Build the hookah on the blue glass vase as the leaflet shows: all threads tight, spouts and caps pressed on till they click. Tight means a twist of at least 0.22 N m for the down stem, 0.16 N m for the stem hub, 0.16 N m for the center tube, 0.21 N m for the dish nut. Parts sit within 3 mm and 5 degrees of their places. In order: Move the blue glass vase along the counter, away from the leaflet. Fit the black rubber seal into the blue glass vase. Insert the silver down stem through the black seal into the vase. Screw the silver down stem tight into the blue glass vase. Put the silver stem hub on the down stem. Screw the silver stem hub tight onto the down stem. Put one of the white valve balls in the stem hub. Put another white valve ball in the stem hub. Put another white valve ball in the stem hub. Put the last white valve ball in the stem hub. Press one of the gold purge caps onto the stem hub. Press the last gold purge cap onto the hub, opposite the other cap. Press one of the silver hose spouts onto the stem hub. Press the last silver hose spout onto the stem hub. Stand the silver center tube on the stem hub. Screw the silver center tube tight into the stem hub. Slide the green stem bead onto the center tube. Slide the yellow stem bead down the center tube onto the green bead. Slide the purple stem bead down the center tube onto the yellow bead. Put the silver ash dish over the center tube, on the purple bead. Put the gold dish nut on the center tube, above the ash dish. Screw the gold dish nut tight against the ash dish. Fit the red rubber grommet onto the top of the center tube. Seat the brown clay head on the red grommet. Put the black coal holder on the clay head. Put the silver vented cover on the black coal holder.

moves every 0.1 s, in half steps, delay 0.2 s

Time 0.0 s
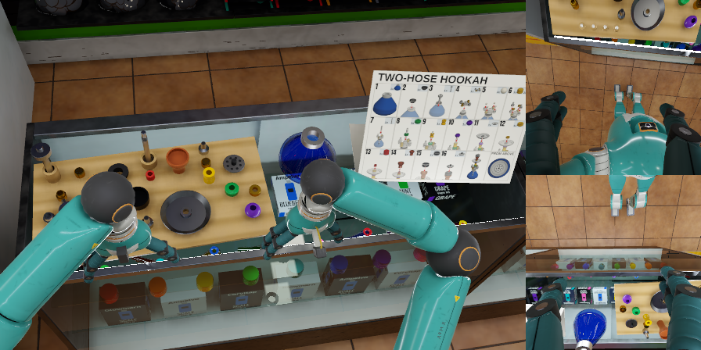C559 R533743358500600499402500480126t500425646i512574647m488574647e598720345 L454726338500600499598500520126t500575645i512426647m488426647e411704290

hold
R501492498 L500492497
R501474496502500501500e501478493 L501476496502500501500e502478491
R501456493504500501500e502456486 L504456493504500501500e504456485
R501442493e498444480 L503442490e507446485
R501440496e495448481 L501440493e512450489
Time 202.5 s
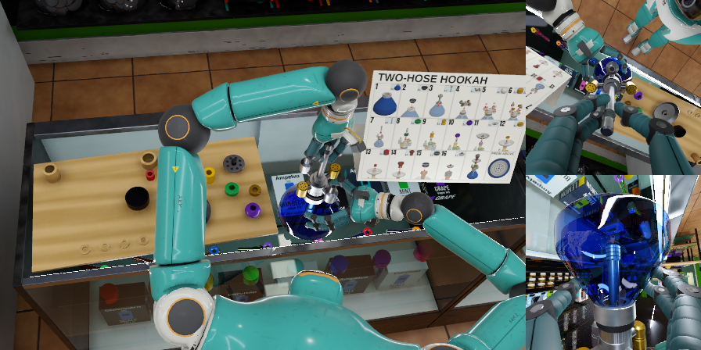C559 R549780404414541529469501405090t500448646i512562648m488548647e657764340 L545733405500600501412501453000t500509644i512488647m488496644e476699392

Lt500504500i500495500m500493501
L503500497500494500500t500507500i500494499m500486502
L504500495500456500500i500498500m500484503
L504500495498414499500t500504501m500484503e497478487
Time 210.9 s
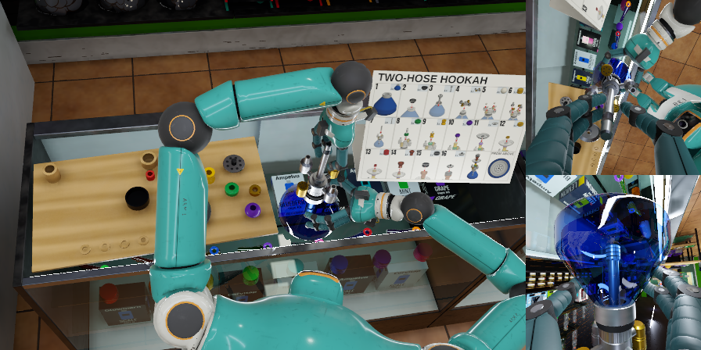C559 R549780404413541528469501405090t500448647i512562648m488548647e657764340 L547733404500600500546500411019t500519646i512482646m488482647e477691387

L502500507500392500500
L502500507500392500500
L499500507501392498500e503478481
L499500507501392498500
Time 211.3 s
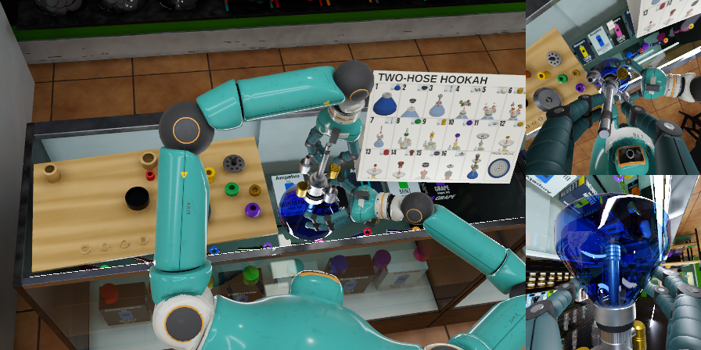C559 R549780404413541529469501405090t500448647i512562648m488548647e657764340 L548734405500600500596500473019t500519646i512482646m488482647e478686383

L498500506498392499500e505476478
L496502507498392499500
L496500507500392500500
L496500505500392500500
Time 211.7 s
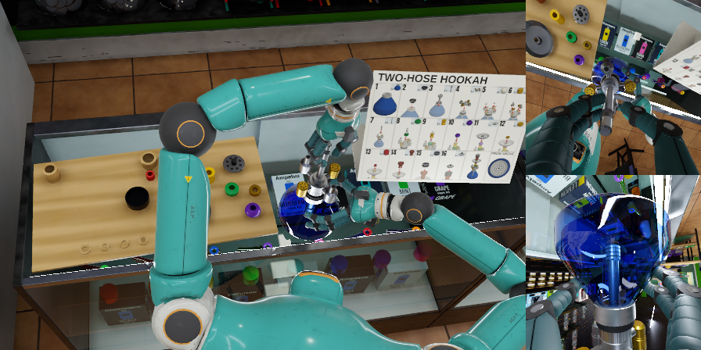C559 R549780404413541529469501405090t500448647i512562648m488548647e657764340 L548734406500600500586500551019t500519646i512482646m488482647e479681379

L495500503501392498500e507474472
L495502503501392498500
L496500502500392500500
L494502501498392499500
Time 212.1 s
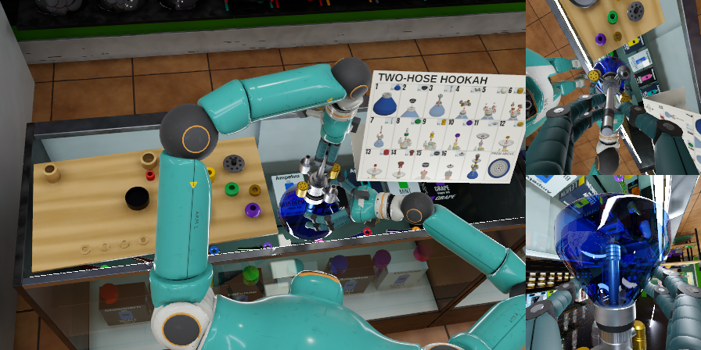C559 R549780404413541528469501405090t500448647i512562648m488548647e657764340 L547734406500600500522500598019t500519646i512482646m488482647e480677374

L494500501498392499500e501486480
L494500501500392500500e500492490
L496500499500392500500e497498497
L497502497500392500500t500496500i500504500m500504500e500498497
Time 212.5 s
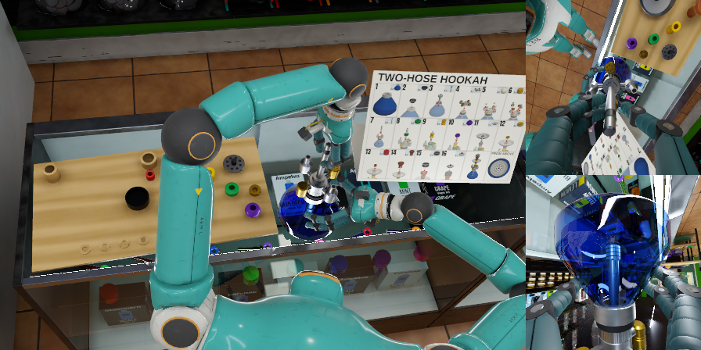C559 R549780404413541529469501405090t500448647i512562648m488548647e657764340 L546734406500600500444500583019t500519646i512482646m488482647e481672369

L498502499498392499500t500495500m500505500
L500500497501398498500t500495500i500504500
L498500499501436498500t500495500i500505500m500505500
L499502502500478500500t500496500m500505500
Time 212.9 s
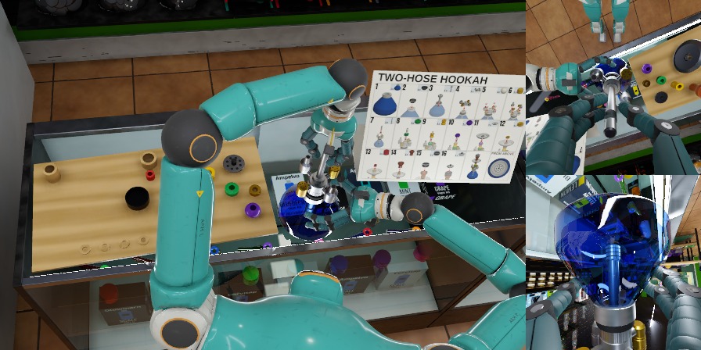C559 R549780404413541529469501405090t500448647i512562648m488548647e657764340 L545734405500600500401500517012t500515646i512485646m488485647e482671368

Lt500499500i500501500m500501500
Lt500495498i500503499m500504499
L500500503500508500500t500494497i500503498m500504498
L500500503500544500500t500493497i500504498m500505498
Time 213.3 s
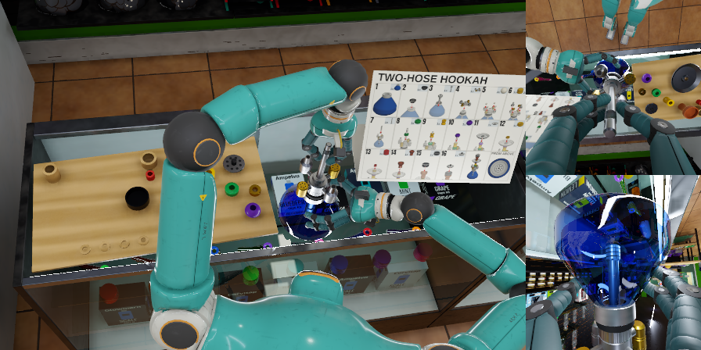C559 R549780404413541528469501405090t500448647i512562648m488548647e657764340 L545734405500600500400500498006t500512646i512488646m488488647e483670365

L501500506500584500500
L502500507500604500500t500493497i500504499m500505498
L504500508499608502500
L505500507499610502500
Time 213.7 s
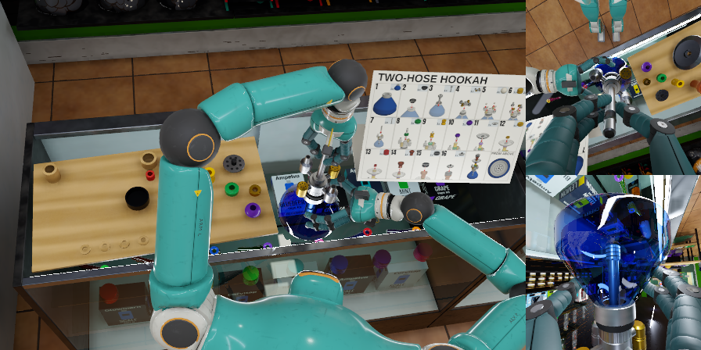C559 R549780404413541529469501405090t500448647i512562648m488548647e657764340 L545734405500600500408500540003t500510645i512490645m488490646e481672368

L505502507500610500500t500493497e494522526
L506502505500608500500t500492497i500506498m500504498
L507502504500608500500m500505498
L507502504500608500500
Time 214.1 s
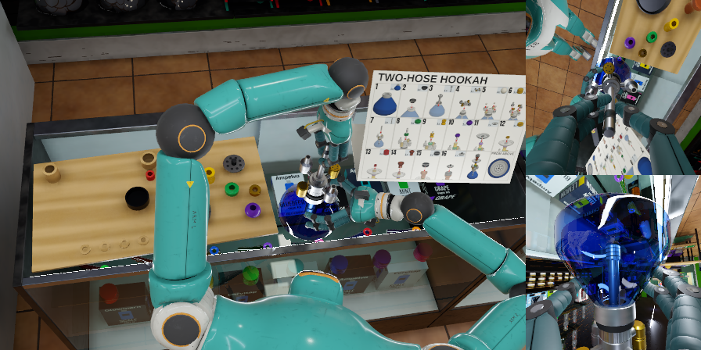C559 R549780404414541529469501405090t500448647i512562648m488548647e657764340 L546734406500600500466500594002t500510645i512489646m488491646e478677375

L509502502500608500500
L507502501500608500500e502520520
L507502501500608500500t500494497i500506498
L507502498500608500500t500495498m500504499
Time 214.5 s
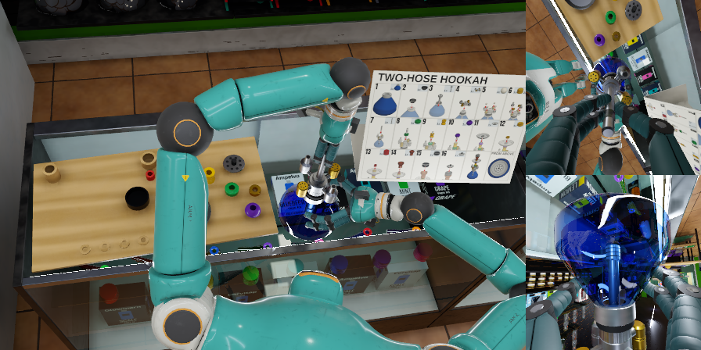C559 R549780404414541529469501405090t500448646i512562648m488548647e657764340 L547734406500600500545500589001t500509645i512489646m488491646e478682380

L507502498500608500500
L507502498500610500500i500507497e503518515
L505502497500610500500t500496498i500506498
L503502497500608500500t500497499
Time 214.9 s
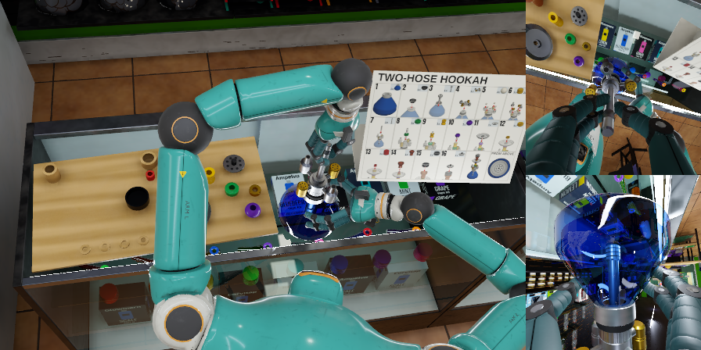C559 R549780404413541529469501405090t500448647i512562648m488548647e657764340 L547734405500600500596500529002t500508644i512488646m488490646e477687384

L503502497500608500500m500504498
L501504498500610500500t500496498
L501502498500610500500m500503499e500518513
L500502500500608500500t500497499i500506498
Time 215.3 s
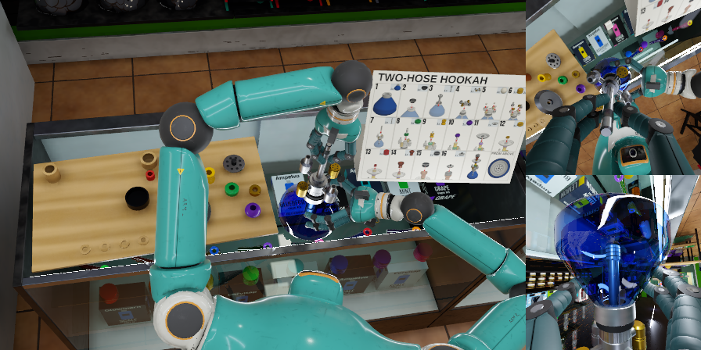C559 R549780404413541529469501405090t500448647i512562648m488548647e657764340 L547734404500600500587500451001t500508644i512487647m488492646e477692388

L500502500500608500500
L500502500500610500500e501510506
L500502500500610500500m500502499e500500500
L502502501502610501500t500497499e500496497
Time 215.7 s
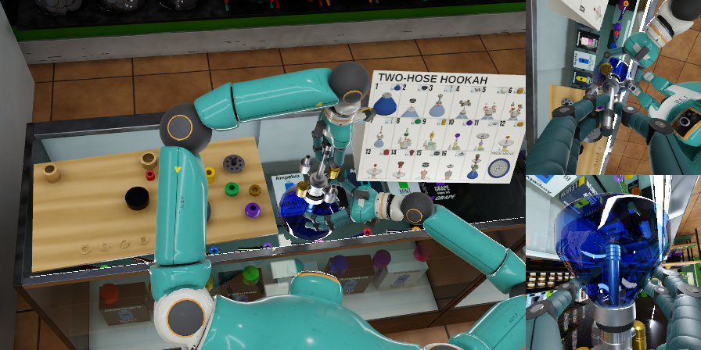C559 R549780404414541529469501405090t500448647i512562648m488548647e657764340 L546734404500600500524500403001t500508644i512488647m488492646e477696391

L500502503500610500500i500505499e500500500
L500502503500608500500t500498499m500501500
L502502504500608500500i500504499
L503502503499610502500t500501500i500502499m500498500e507522514
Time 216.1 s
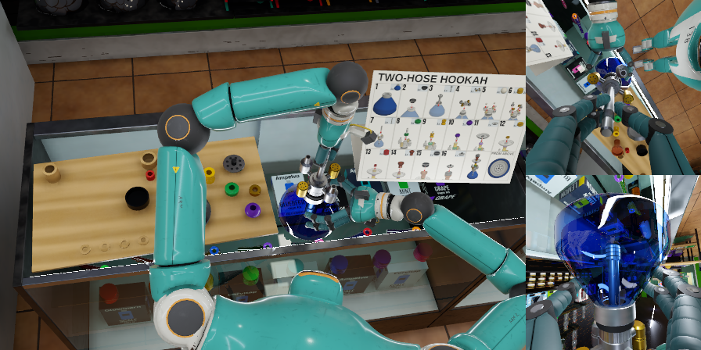C559 R549780404414541529469501405090t500448647i512562648m488548647e657764340 L545734404500600500446500416001t500508645i512488647m488492646e476696391

L503502503499602502500t500506500i500497499m500493500
L503502500500564500500t500509501i500494500m500490501
L503502500500524500500t500508500i500494500m500489501
Lm500491501
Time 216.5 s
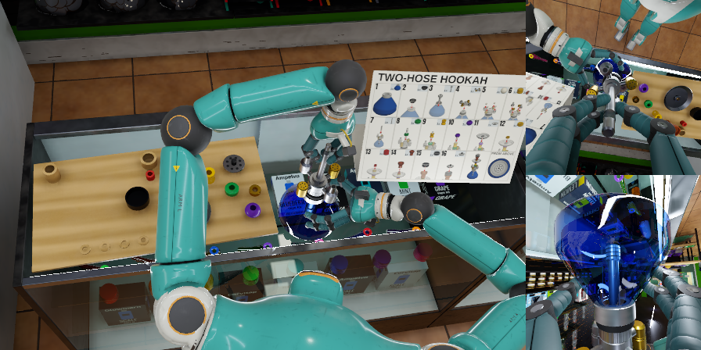C559 R549780404413541528469501405090t500448647i512562648m488548647e657764340 L545734405500600500403500475005t500512645i512488646m488491645e476701394

L500502503499494502500t500502500m500496500
L500502500500458500500m500499500
L501500498500418500500m500501500e495480488
L503500497500400500500
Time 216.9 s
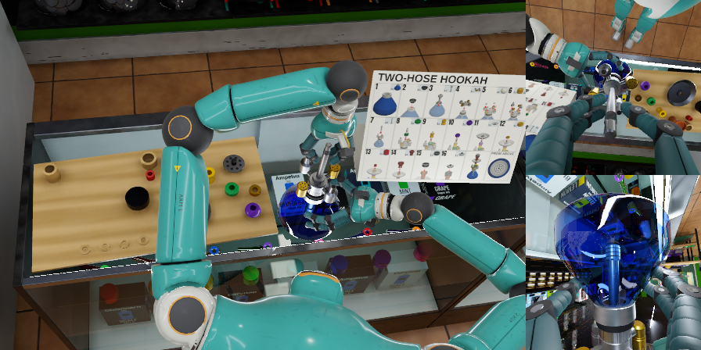C559 R549780404413541529469501405090t500448647i512562648m488548647e657764340 L545734405500600500403500474019t500519645i512483646m488481646e477702394

L504500498500398500500
L504504501498398499500e497478487
L504500501500396497500
L504500501501396498500
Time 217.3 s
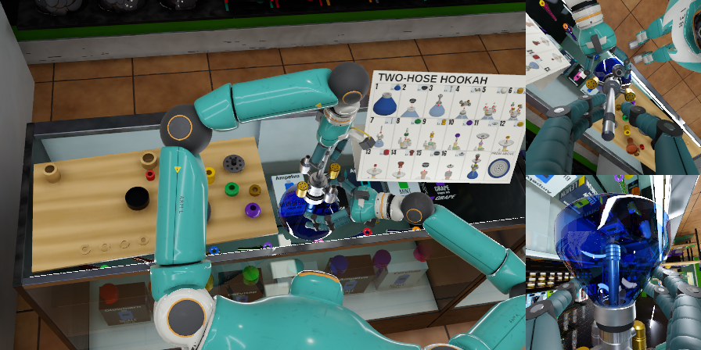C559 R549780404413541529469501405090t500448647i512562648m488548647e657764340 L546734404500600500445500416019t500519645i512482646m488482646e476697391

L503500503500396500500
L503500503498398499500e503476484
L505502504498398499500
L505500504500396500500
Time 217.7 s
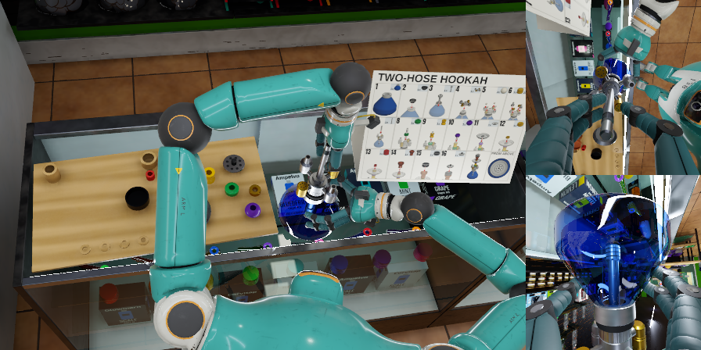C559 R549780404413541529469501405090t500448647i512562648m488548647e657764340 L547734404500600500520500402019t500519645i512482646m488482646e476693389

L503500505500396500500
L502500507501398498500e503476481
L502500507501398498500m500501500
L501500506500398500500
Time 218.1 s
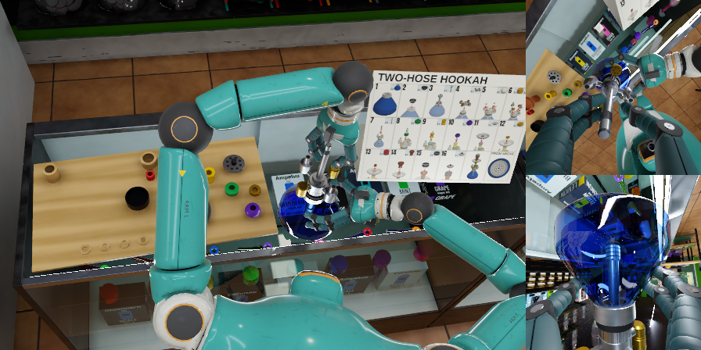C559 R549780404413541529469501405090t500448647i512562648m488548647e657764340 L548734404500600500583500444019t500519645i512482646m488482647e477688385

L499502507498396499500
L499502507500396500500e507478479
L498500506500398500500
L498500506500398500500
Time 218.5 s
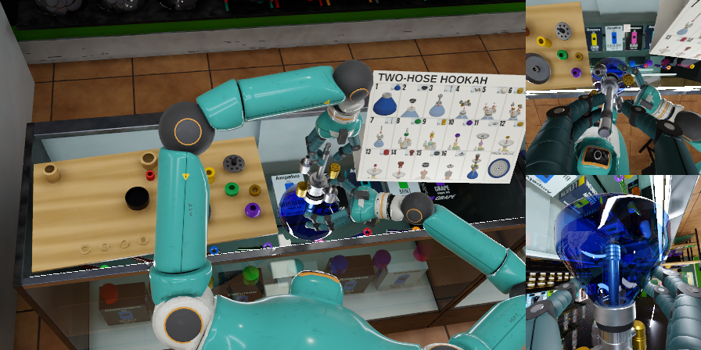C559 R549780404413541529469501405090t500448647i512562648m488548647e657764340 L548734405500600500598500518019t500519645i512482646m488483647e478684382

L496502507500398500500e507480479
L496500505501398498500e505474473
L495500503501396498500t500496500i500504500m500504500
L495500503498396499500t500495500i500505500m500505500
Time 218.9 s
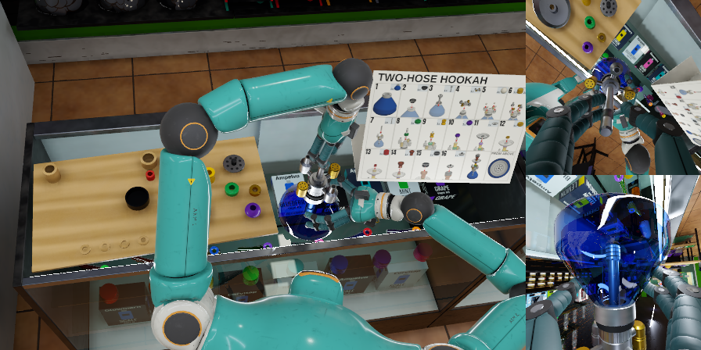C559 R549780404413541528469501405090t500448647i512562648m488548647e657764340 L547734406500600500558500581019t500519645i512482646m488483647e479679377

L495500503498404499500t500495500m500505500
L497500503500442500500t500495500i500501500m500505500
L499500502500480500500t500499499i500501499m500501499
Lt500496498i500504499m500503499
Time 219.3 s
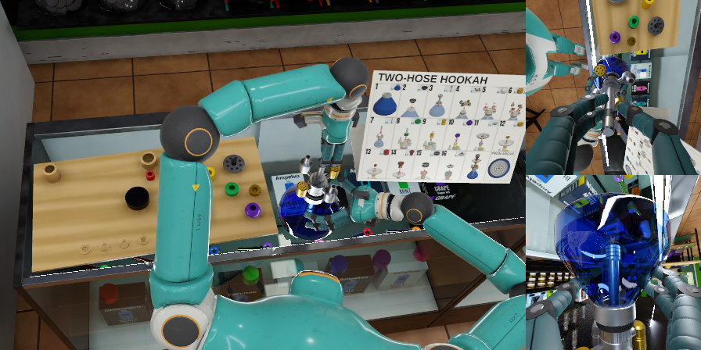C559 R549780404413541529469501405090t500448647i512562648m488548647e657764340 L546734406500600500491500600010t500514645i512486647m488487647e480675372

L500502503500500500500t500492496i500508497m500505497
Lt500490496i500510497m500507497
L500502503500508500500t500495498i500506498m500504499
L503500503500542500500i500507498e499504504
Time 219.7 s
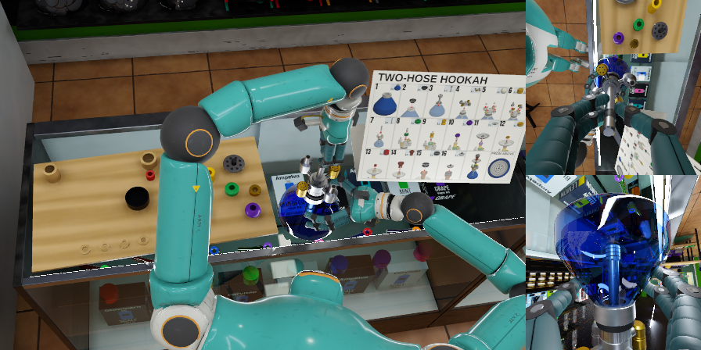C559 R549780404413541529469501405090t500448647i512561648m488548647e657764340 L546734406500600500487500599003t500510644i512487646m488491645e481674371

L504500501500580500500t500496498i500508497
L504502501500600500500t500495498
L504502501499604502500i500509497
L504502501500602503500i500510497
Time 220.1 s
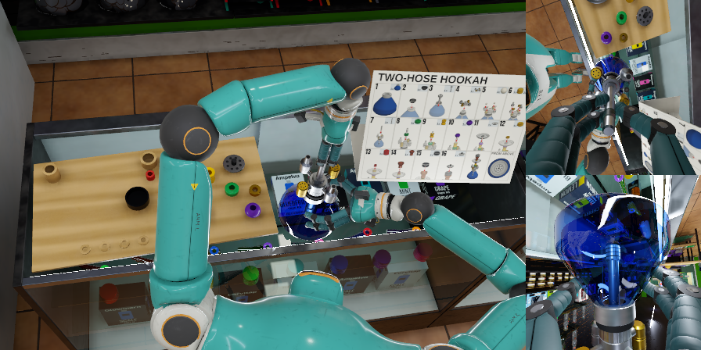C559 R549780404413541529469501405090t500448647i512561648m488548647e657764340 L547734406500600500527500596002t500509643i512487647m488493645e480675373

L506502499500602500500i500509497e493518518
L504502498500604500500t500495498i500510496
L504502498500604500500t500494497m500504498
L504502498500604500500t500492497i500511496m500505498
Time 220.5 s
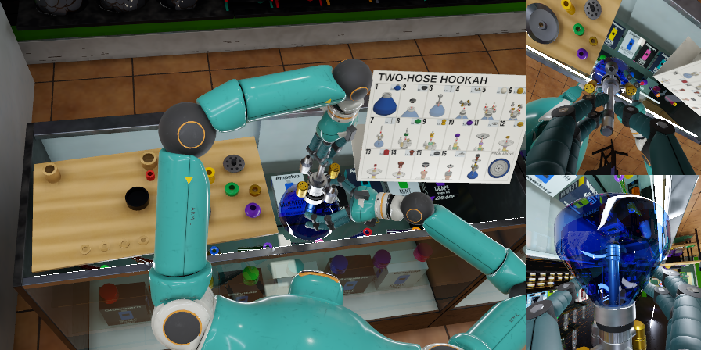C559 R549780404413541529469501405090t500448647i512562648m488548647e657764340 L548734406500600500587500550001t500508643i512487647m488493645e479680378

L503502497500604500500t500493497e497520519
L501502498500602500500
L501502498499602502500m500505498
L500502500499604502500e498518514
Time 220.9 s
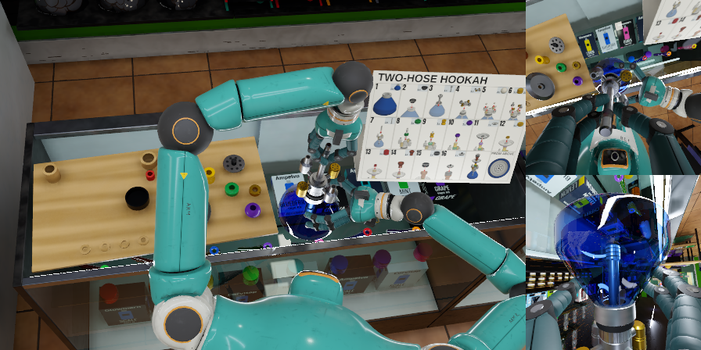C559 R549780404413541529469501405090t500448647i512561648m488548647e657764340 L548734404500600501597500475000t500507643i512487647m488493645e478685383

L500502500500604500500
L500502500500602500500t500494498m500504499
L499502502498602499500
L499502502498604499500e498520514
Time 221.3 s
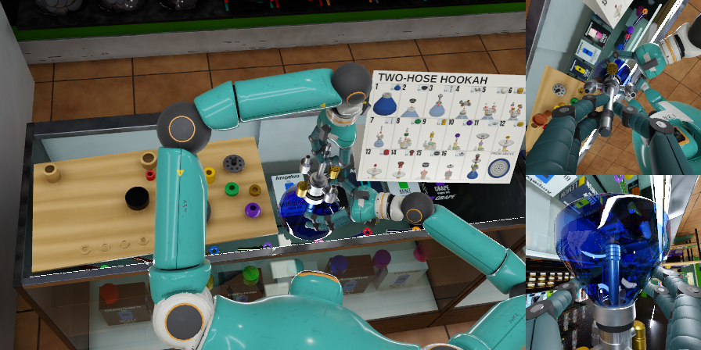C559 R549780404414541529469501405090t500448647i512561648m488548647e657764340 L547734404500600501552501415000t500507643i512487647m488494644e477689386

L500502503500604500500i500510497
L502502501500604500500t500495498i500508497m500502499
L500502503499604502500
L500502503499604502500t500496499i500507498m500501500e504518511
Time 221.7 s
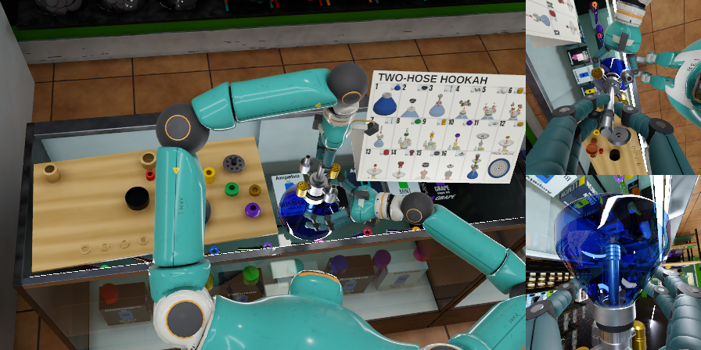C559 R549780404414541529469501405090t500448647i512561648m488548647e657764340 L546734404500600500478500402000t500507644i512488647m488494645e475694389

L503502503500604500500t500497499i500505498
L503502503500604500500t500499499i500502499m500499500
L503502503500598500500t500500499i500499500m500497501
L504502501500562500500t500501499i500498500m500494501
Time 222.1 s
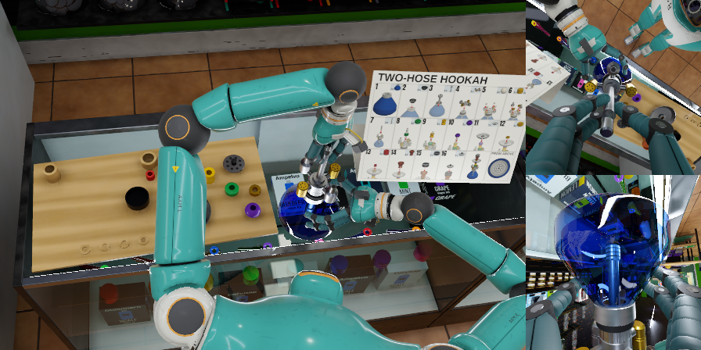C559 R549780404414541529469501405090t500448647i512561648m488548647e657764340 L545734404500600500416500446000t500508644i512488647m488497644e476699392

Lt500502500i500498500m500492502
L504500498499504502500t500504500i500496500m500491502
Lt500507501i500495500m500486503
L503502497t500507501i500498500m500485503
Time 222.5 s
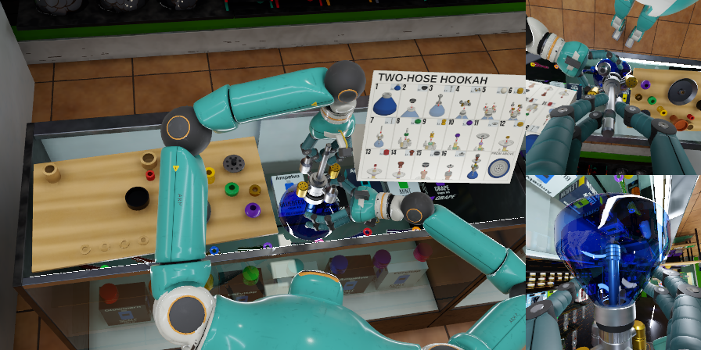C559 R549780404413541529469501405090t500448647i512561648m488548647e657764340 L545734405500600501402500479003t500511644i512485647m488495644e476702394

Lm500486502
Lm500494501
Lm500501500
L500500503500480500500
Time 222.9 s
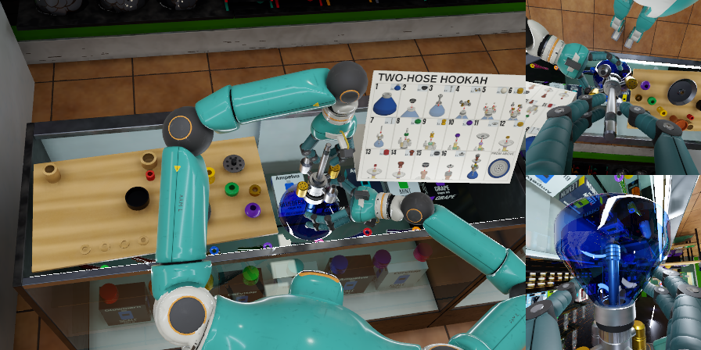C559 R549780404413541529469501405090t500448647i512561648m488548647e657764340 L545734404500600500402500480019t500518645i512482647m488480647e477702394

L502500501500444500500e496484492
L502502501500420500500
L502502501500412500500
L502500501500410497500
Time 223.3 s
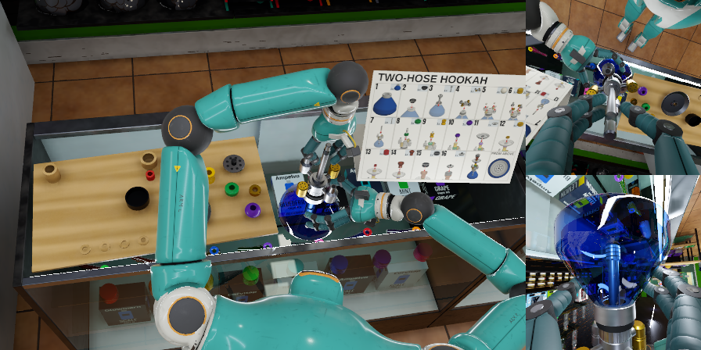C559 R549780404413541529469501405090t500448647i512561648m488548647e657764340 L546734404500600500411500454019t500518645i512482647m488482647e477701393

L502500501498410496500e492480488
L500500500498410493500
L499500502497410487500
L499502502497412482500
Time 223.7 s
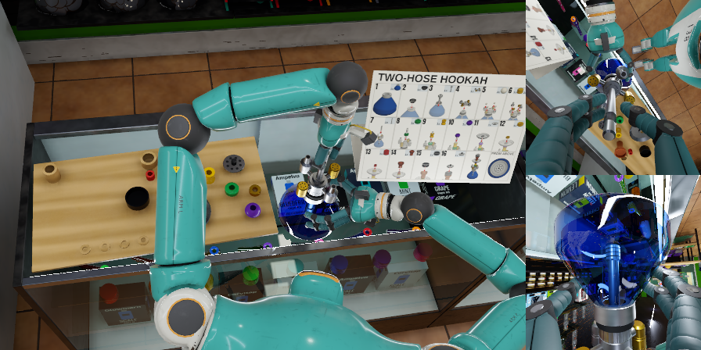C559 R549780404413541529469501405090t500448647i512561648m488548647e657764340 L546734404501600500459500409019t500518645i512482647m488482647e476697391

L499500502499412479500e453486484
L499500502505410475500
L498502499509410474500
L498502499515410473500
